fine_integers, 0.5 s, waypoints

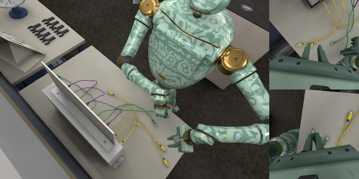R 287 166 89, -16 38 -91, 92 38 -1, 13. L 420 276 166, 27 -32 -91, -76 -65 1, 24. Base. Camera 715 209 982, -41 -28 -87, -69 72 9
28662,16552,8877,-15392,-22943,-3259,1266,41988,27596,16551,26380,-12026,5739,2436,0,0,0

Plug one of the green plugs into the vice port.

34904,14555,17670,-21461,-17732,-4089,43,41998,27579,16549,26386,-12028,5731,2436,13,3,2
